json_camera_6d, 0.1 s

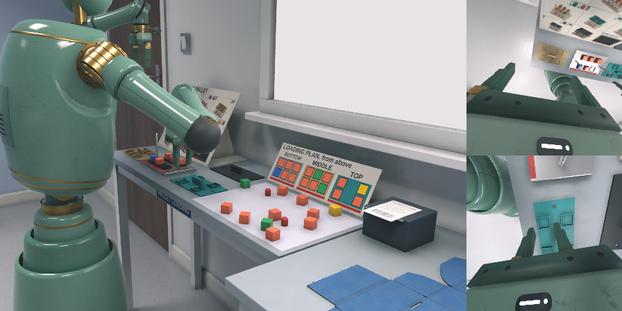R -163 19 1389, -9 92 37, 74 -18 65, 37. L -369 -370 1758, 0 97 25, 56 21 -80, 110. Base. Camera 441, 0 -97 -25
{"right": {"position": [-0.163, 0.019, 1.389], "rotation": [-0.666, -0.336, 0.666, 0.740, -0.184, 0.647], "gripper": 0.037}, "left": {"position": [-0.369, -0.370, 1.758], "rotation": [0.825, -0.137, 0.548, 0.565, 0.207, -0.799], "gripper": 0.110}, "base": [0.000, 0.000, 0.000]}

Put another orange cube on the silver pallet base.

{"right": {"position": [-0.121, 0.030, 1.350], "rotation": [-0.693, -0.308, 0.652, 0.716, -0.191, 0.671], "gripper": 0.037}, "left": {"position": [-0.369, -0.370, 1.758], "rotation": [0.825, -0.138, 0.548, 0.565, 0.208, -0.799], "gripper": 0.110}, "base": [0.000, 0.000, 0.000]}
